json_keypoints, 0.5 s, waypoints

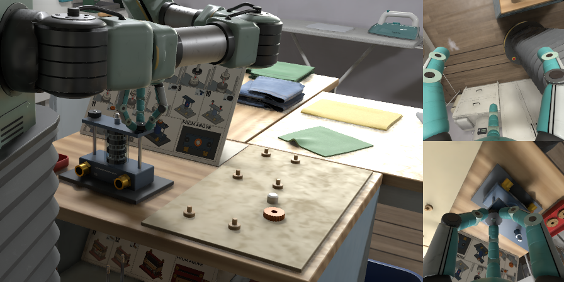R 491 -199 1017, 0 0 -100, 22 98 0, 23, tips 0 -18 146, 17 9 146, -18 10 146. L 360 275 1176, 0 0 -100, 0 -100 0, 142, tips 0 82 147, 71 -41 147, -71 -41 147. Base. Camera -763 -519 1429, 94 12 -33, 15 -99 7
{"right": {"points": [490.9, -198.5, 1136.5, 486.1, -219.9, 1016.6, 495.5, -178.3, 1016.4], "thumb": [0.0, -18.2, 145.7], "index": [16.7, 9.4, 146.1], "middle": [-17.5, 10.5, 145.6]}, "left": {"points": [360.4, 275.0, 1295.8, 360.1, 193.9, 1175.9, 360.1, 356.0, 1175.8], "thumb": [0.0, 82.0, 146.6], "index": [71.1, -41.0, 146.5], "middle": [-71.1, -41.0, 146.5]}, "base": [0.0, 0.0, 0.000]}

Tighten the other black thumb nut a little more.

{"right": {"points": [491.0, -198.5, 1136.4, 483.2, -210.4, 1016.5, 499.3, -187.7, 1016.4], "thumb": [0.0, -2.3, 137.7], "index": [-8.2, 0.4, 132.1], "middle": [3.4, -1.4, 133.6]}, "left": {"points": [360.1, 275.4, 1295.9, 360.0, 194.3, 1176.0, 359.9, 356.4, 1175.9]}, "base": [0.0, 0.5, 0.000]}
